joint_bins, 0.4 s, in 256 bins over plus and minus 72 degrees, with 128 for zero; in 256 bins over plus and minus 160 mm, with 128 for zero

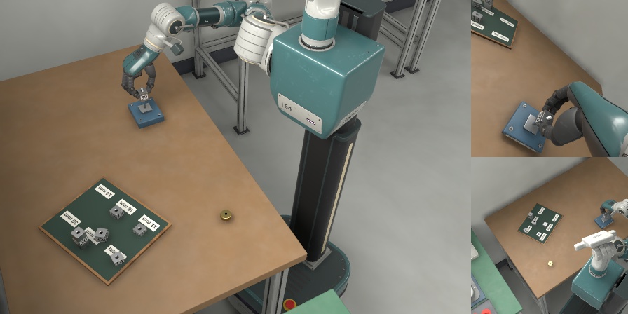R joints 114 143 -103 139 -110 69 -167, 240 -445 94, 2 0 -100, 96 -29 2, 19, tips 15 29 124, 23 63 125, 7 63 125, -10 43 56, -22 41 51. Torso joints 674. Base. Camera 824 502 975, -49 -47 -73, -71 71 1

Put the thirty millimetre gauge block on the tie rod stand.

119 128 119 126 121 113 131 12 128 128 128 128 128 128 128 128 128 128 128 128 128 128 128 128 128 128 128
